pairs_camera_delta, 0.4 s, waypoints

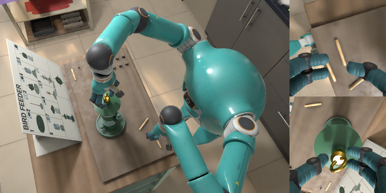R -136 5 843, -6 48 88, -63 67 -40, 29, tips 0 -23 146, 12 23 147, -12 23 147. L 70 174 973, -6 47 88, -100 4 -9, 24, tips 0 21 130, 12 -20 130, -12 -20 131. Base. Camera 1019, 7 -47 -88

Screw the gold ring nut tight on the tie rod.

R: position x=-1 y=-1 z=+0 rotation rx=+3.5 ry=-26.1 rz=-48.7 grip=-1 thumb thumb_x=+0 thumb_y=+1 thumb_z=+0 index index_x=+0 index_y=+0 index_z=+0 middle middle_x=+0 middle_y=+0 middle_z=+0 | L: position x=+0 y=+0 z=+0 thumb thumb_x=+0 thumb_y=+0 thumb_z=+0 index index_x=+0 index_y=+0 index_z=+0 middle middle_x=+0 middle_y=+0 middle_z=+0 | base forward=+0 left=+0 turn_left=+0.0
